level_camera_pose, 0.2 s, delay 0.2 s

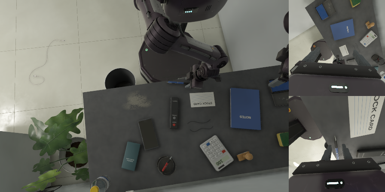R 228 1051 325, -24 97 3, -8 0 -100, 34. L 481 717 269, 7 100 -3, -41 0 -91, 110. Camera 1082, 0 97 23, 100 0 0
R557763331476597503492500400034 L620679317507600497459500409110

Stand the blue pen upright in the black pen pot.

R557765331
